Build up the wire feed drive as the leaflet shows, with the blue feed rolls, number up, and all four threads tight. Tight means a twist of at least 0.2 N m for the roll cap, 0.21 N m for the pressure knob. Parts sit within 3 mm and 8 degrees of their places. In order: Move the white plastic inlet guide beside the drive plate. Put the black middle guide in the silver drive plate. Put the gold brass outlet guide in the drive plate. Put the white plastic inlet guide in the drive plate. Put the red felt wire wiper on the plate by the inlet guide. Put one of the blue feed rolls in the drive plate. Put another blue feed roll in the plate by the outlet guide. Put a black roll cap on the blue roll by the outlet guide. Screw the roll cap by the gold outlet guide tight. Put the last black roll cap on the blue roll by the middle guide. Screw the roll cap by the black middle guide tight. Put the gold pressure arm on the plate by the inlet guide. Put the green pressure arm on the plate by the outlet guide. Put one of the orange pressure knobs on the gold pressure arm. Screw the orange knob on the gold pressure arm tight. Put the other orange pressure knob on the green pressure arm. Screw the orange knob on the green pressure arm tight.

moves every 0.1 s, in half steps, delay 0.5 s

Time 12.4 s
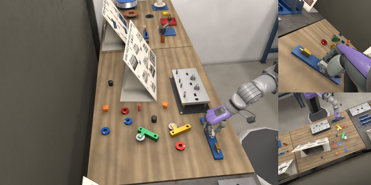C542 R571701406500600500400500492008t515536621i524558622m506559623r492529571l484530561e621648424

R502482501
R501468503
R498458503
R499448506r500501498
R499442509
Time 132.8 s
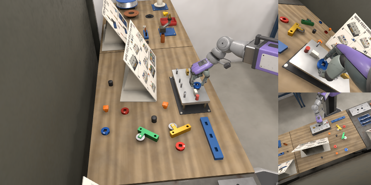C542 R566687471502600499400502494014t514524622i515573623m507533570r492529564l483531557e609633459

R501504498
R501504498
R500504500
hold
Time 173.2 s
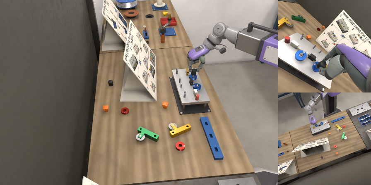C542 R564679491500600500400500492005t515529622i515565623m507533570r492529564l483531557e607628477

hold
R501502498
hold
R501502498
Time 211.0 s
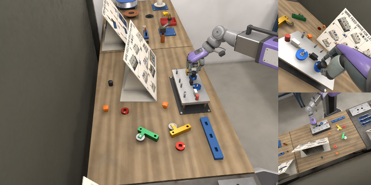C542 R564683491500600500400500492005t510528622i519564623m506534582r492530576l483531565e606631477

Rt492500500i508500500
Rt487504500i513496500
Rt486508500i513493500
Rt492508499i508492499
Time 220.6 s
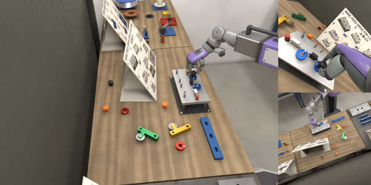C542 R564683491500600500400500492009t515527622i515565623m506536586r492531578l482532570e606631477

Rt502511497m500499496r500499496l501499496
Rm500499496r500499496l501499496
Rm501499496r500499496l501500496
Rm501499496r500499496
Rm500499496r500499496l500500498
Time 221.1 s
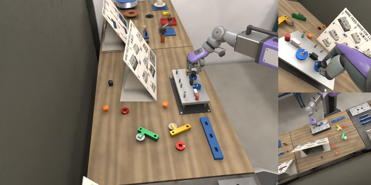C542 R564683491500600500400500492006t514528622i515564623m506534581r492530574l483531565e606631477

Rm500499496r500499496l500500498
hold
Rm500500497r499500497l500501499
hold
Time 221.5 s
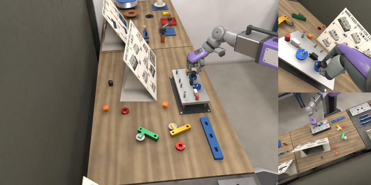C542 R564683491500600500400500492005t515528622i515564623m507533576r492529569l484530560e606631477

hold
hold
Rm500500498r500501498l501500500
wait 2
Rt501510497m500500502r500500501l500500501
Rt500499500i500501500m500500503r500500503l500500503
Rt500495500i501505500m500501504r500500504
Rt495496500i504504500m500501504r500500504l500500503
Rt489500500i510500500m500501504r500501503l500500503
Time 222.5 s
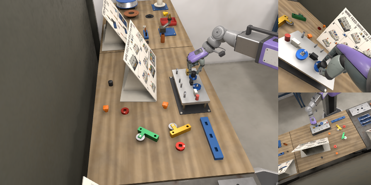C542 R564683491500600500400500492005t515528622i515564622m507532570r492529565l483531557e606631477

Rt486506500i514495500m500501503r500501503
Rt488508500i512493500m500501503l500501502
Rt495509500i504492499r499500502l500501502
Rt504510499i497490498
Rt509512498i493488497m500500501r500500502l500500502
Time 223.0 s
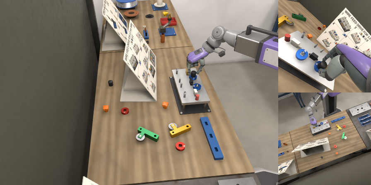C542 R564683490500600500400500492011t509524622i521568623m507533575r492529570l483531560e606631477

Rt511508499m500500501
Ri495493498
Rt511507499i495493498m499500502
Rt511507498i495493498
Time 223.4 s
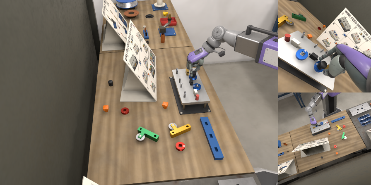C542 R564683491500600500400500492000t499533622i530558622m507534578r491529572l482531563e606631477

Rt512508497i494492497
Rt512509497i493492497r500501501
Rt512510496i494491497
Rt511511496i495490497
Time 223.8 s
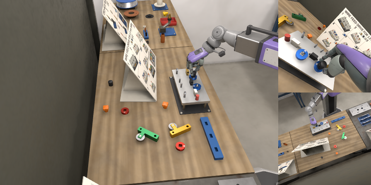C542 R564683491500600500400500492000t502533623i527558622m507534579r492529574l482531564e606631477

Rt510512496l500500501
Rt504500500i497501500
Rt503498499i499504500
Rt502496499i500505500
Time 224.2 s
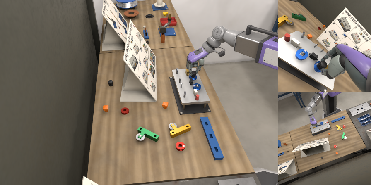C542 R564683491500600500400500492004t508529623i520563622m506534580r492530574l482531564e606631477

Rt499497500i503503500
Rt492500500i508501500
Rt486504500i512496500
Rt486508500i513493500
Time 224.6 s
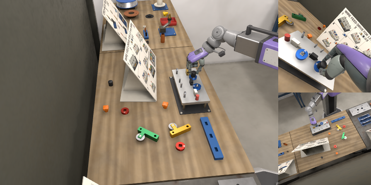C542 R564683491500600500400500492008t513527622i516566623m506534580r492530575l482531565e606631477

Rt492508500i507492499
Rt501509500i500491499
Rt507511499i494489498
Rt510512498i493489497
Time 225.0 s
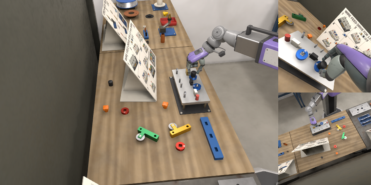C542 R564683490500600500400500492010t506525622i524567623m506534580r492530575l482531565e606631477

Rt511508499i495492498
Ri495493498
Rt511507498i495493498
Rt512508498i494493498
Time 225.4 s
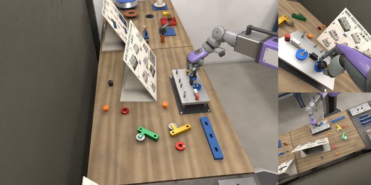C542 R564683491500600500400500492000t500533622i529557622m506535580r492530575l482531565e606631477

Rt513509497i494493497
Rt514510496i494492497
Ri495492497
Rt513512496i496490497
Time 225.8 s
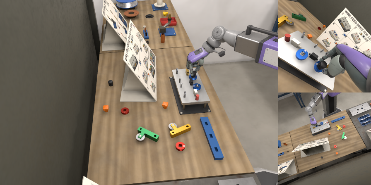C542 R564683490500600500400500492000t501532622i527558622m506535580r492530575l482531565e606631477

Ri497489497
Rt507499500i497503500
Rt506495500i499505500
Rt504496500
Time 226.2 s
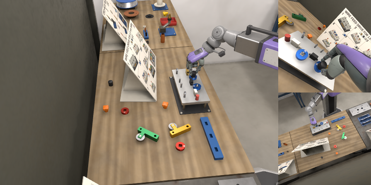C542 R564683490500600500400500492005t507529622i520563623m506534580r492530575l482531565e606631477

Rt495498500i505502500
Rt488502500i511498500
Rt486507500i514494500
Rt489509500i510492500
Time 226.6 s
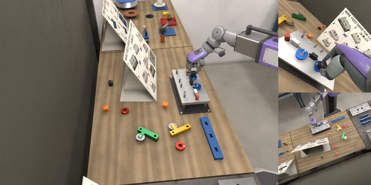C542 R564683491500600500400500492009t513526622i516566623m506534580r492530575l482531565e606631477

Rt497509500i503492499
Rt505510499i496490498
Rt510512498i493488497
Rt511508499i495492498
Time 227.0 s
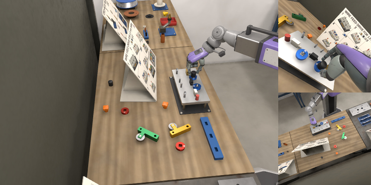C542 R564683491500600500400500492008t503527622i527565623m506534580r492530575l482531565e606631477

Ri495493498
Rt511507499i495494498
Rt511507498i494494498
Rt513508497i494494498
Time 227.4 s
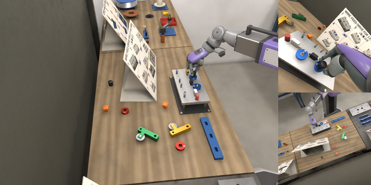C542 R564683490500600500400500492000t500534622i528556622m506535580r492530575l482531565e606631477

Rt515509497i494493497
Rt515509497i494492497
Rt515510497i495491497
hold
Rt509498500i496503500
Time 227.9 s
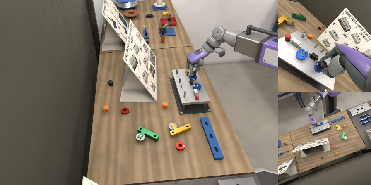C542 R564683490500600500400500492000t501532622i525559622m506535580r492530575l482531565e606631477

Rt509496500i497505500
Rt507495500i499506500
Rt499498500i503503500
R501500498t491501500i509500500
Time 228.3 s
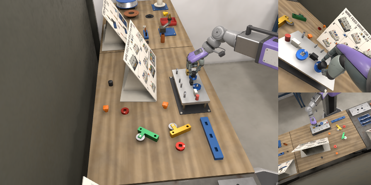C542 R563683490500600500400500492004t505529622i519562622m506534580r492530575l482531565e606631477

Rt486505500i513495500
Rt487508500i512493500
Rt494508500i506492499
Rt502510500i498491499
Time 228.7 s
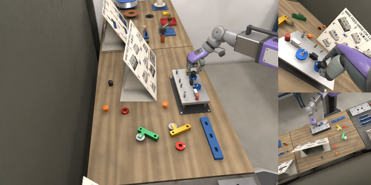C542 R564683491500600500400500492012t514524622i516568622m506534580r492530575l482531565e606631477

Rt509511499i494488497
Rt509511498i493489497
Rt510507499i495493498
Rt511507499i495493498
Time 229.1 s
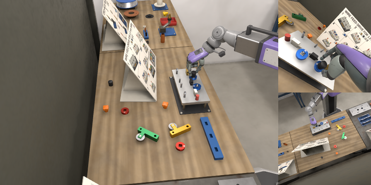C542 R564684491500600500400500492004t499530622i531563623m506534580r492530575l482531565e606631477

Rt512507498i495493498
Rt513507498i495493498
Rt514507497i494493497
Rt515508497i493493497
Rt516508497
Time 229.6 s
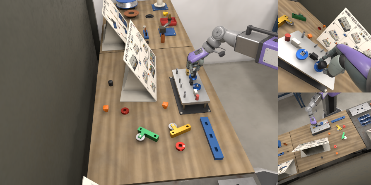C542 R564684490500600500400500492000t501534622i527558622m506535580r492530575l482531565e606631477

Rt517510498i495492498
hold
Rt513506499i497495499
Rt512498501i498502500
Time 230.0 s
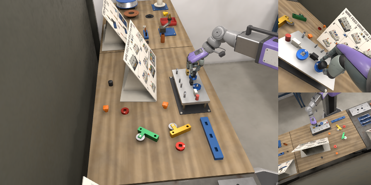C542 R564684490500600500400500492000t501532621i523560622m506534580r492530575l482531565e606631477

Rt510494501i499507500
Ri499506500
hold
hold
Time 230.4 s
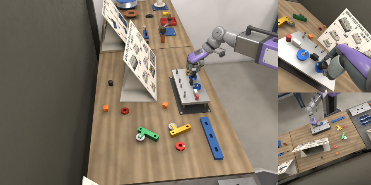C542 R563684490500600500400500491003t504530621i517562622m506534580r492530575l482531565e606631477

hold
hold
Rt501501500i500501500m500501503r500500501l500500502
Rm500501506r499501503l500501505
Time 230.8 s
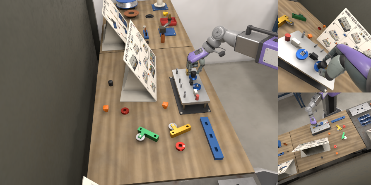C542 R564684491500600500400500492012t514524622i515569623m506534580r492530575l482531565e606631477

Rl500501505
Rt500498500i499503500m500501503l500501502
R500500500i500503500l500501502
Ri500502500
R501500498
R501500498l500500501
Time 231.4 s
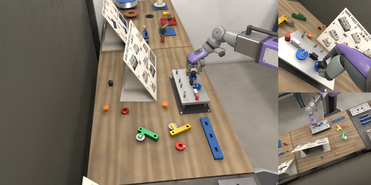C542 R564684490500600500400500492013t515525622i515570623m506535585r491531578l482532569e606631477

hold
R500502500
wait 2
R501500498
hold
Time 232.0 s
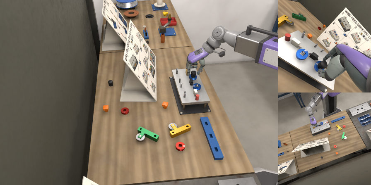C542 R564684491500600500400500492016t515523622i515572623m506536587r491532578l482532570e606631477

hold
R501500498
R499502497
R498502499
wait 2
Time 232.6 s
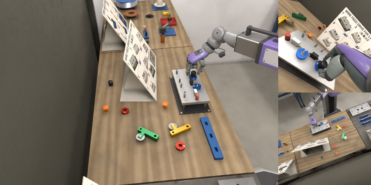C542 R564684491500600500400500492016t515523622i515572623m506536587r491532578l482532570e606632477

hold
R501498498
R501496498
R500494500
R500494500
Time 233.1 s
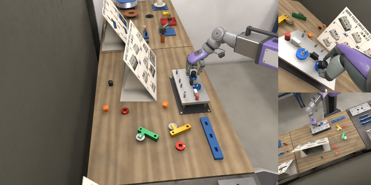C542 R564685491500600500400500492016t515523622i515572623m506536587r491532578l482532570e606632477

R500494500
hold
R500496500
hold
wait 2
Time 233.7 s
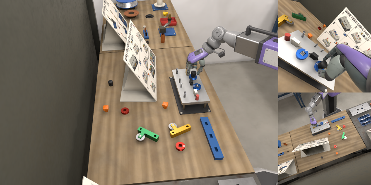C542 R564684491500600500400500492016t515523622i515572623m506536587r491532578l482532570e606631477

Rt500504500i500496500
Rt500506500i500495500
Ri500494500
Rt500502500i500494499
Rt500500499i500495499
Rt500503499i500498500
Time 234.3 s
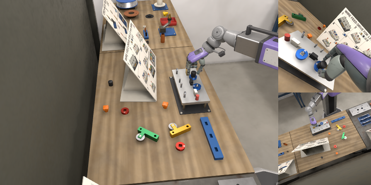C542 R564684491500600500400500492016t515523622i515572623m506536587r491532578l482532570e606631477

Rt501509498i501494499m500499498r500499498l501500499
Rt502514497i502488498m500498496r501499496l501499496
Rt502515495i502487497m500498496l502499496
Ri502487497m500498496r500499496l502499496
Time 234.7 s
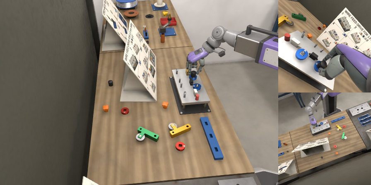C542 R564684491500600500400500492009t515526622i515565623m506536587r491532578l482532570e606631477

Ri502487497m500498496r500499496l502500496
R501498498m501499496r500499496l501499496
Rm501499496r500499496l501499496
Rm500499496r500499496l500499496
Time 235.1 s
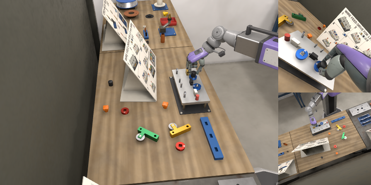C542 R564684491500600500400500492006t515528622i516564623m506535584r492531576l482531567e606631477

Rm500499496r500499496
Rm500499496r500499496l500501498
Rm500499496r500499496
hold
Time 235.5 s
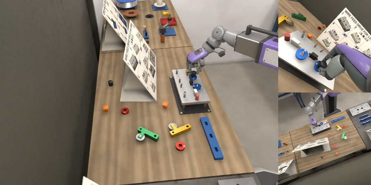C542 R564684491500600500400500492005t515528622i516564623m507533579r492530572l484530562e606631477

Rm500500498r500500497l500500499
hold
Rm500501498
hold
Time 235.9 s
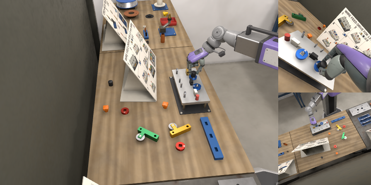C542 R564684491500600500400500492004t515528622i516564623m507532573r492528567l484531558e606631477

Rr500501498
R501498498500502500500
R501498498500512500500
R501498498500524500500
R501498498500532500500
R501498498500534500500
R501498498501534498500
R501498498501534498500
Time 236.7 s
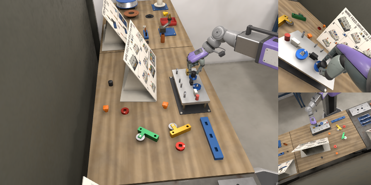C542 R564684491500600500400500493005t515528622i516564623m507532570r492529564l483531556e607631476

R501498498500534500500t507514496
R500498500500534500500
R500498500500534500500
R500498500501534498500
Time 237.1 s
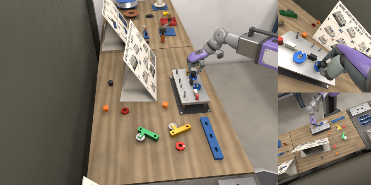C542 R564684491500600499401500515005t512528621i517564623m507532570r492529564l483531556e608631471

R501498498503534499500
R501498498503534499500t509514496
R501498498500534500500
R500498500500534500500t511514496
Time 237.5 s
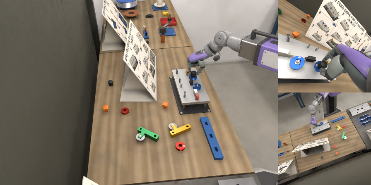C542 R564684491500600499407500537004t512529621i517564623m507532570r492529564l483531556e607631465

R500498500500534500500
R501498498500526500500
R499500497500518500500
R499500497501514498500
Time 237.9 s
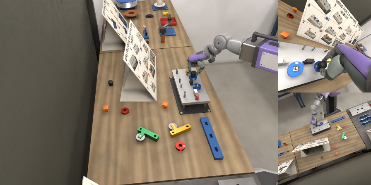C542 R563684491500600500418500557004t510529621i517564623m507532570r492529564l483531556e605631459

R501498498501512498500
R499498497500512500500
R499500497500512500500
R499500497500512500500
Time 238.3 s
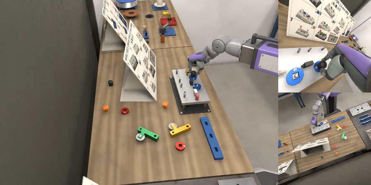C542 R564684491500600499431500572004t509529621i517564623m507532570r492529564l483531556e604631456

R498498499500512500500
R498498499500510500500
R499500497500508500500
hold
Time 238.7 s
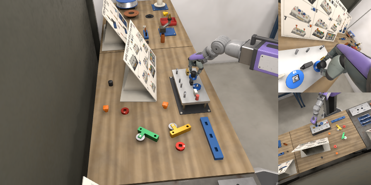C542 R564684491500600500437500578004t510529621i517564623m507532570r492529564l483531556e603631455

hold
hold
R499500497498518499500
R499500497498548499500
